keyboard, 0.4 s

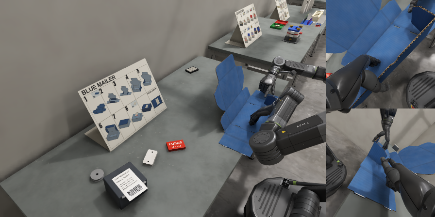R 625 762 1149, -19 95 -25, -57 -31 -76, 0, tips 55 104 74, 27 143 97, 5 40 64, -10 38 59, -24 37 54. L 514 743 858, 12 98 -14, 65 -19 -73, 78, tips 19 -11 126, 21 -104 125, 4 -104 124, -13 -107 122, -28 -104 102. Base. Camera 1550, 0 60 80, 100 -1 0

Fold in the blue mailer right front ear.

R> a3 f1 w47 L> x6 thumb 1 -3 0
